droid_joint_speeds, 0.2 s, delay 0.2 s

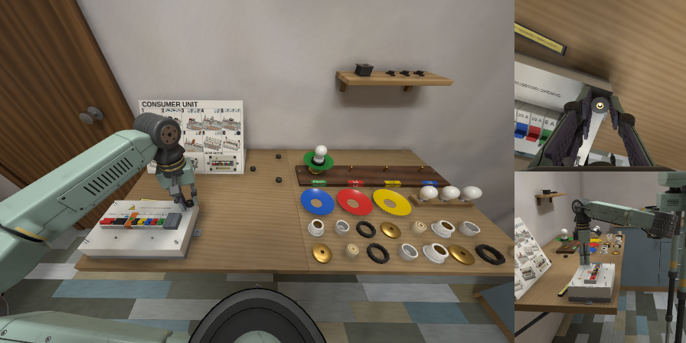R joints -92 100 75 118 74 98 134, 577 216 83, 0 0 -100, 31 -95 0, 24. Torso joints 577. Base. Head 0 42. Camera 240 0 514, 74 0 -67, 0 -100 0

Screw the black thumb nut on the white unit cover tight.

[0.02, -0.08, -0.05, 0.00, 0.04, 0.08, 0.79, 1.00, -0.001, 0.000, 0.000, 0.00, 0.00, 0.00]
